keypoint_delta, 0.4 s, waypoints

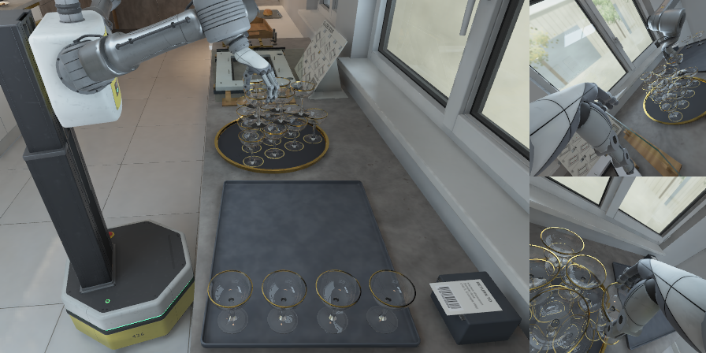R -14 468 1118, 0 100 -1, 85 0 -53, 73, tips 11 6 134, 25 93 136, 7 99 136, -11 97 131. L -226 320 1595, 28 95 -13, -87 31 38, 104, tips 9 10 133, 25 -112 135, 6 -113 135, -11 -113 131. Base. Camera 704, 0 58 81, 100 0 0

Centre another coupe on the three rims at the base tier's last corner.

R499504503512500492487501507t499510500i499493500m499497500r500497500 L500500500i500500500m500500500 B500500500
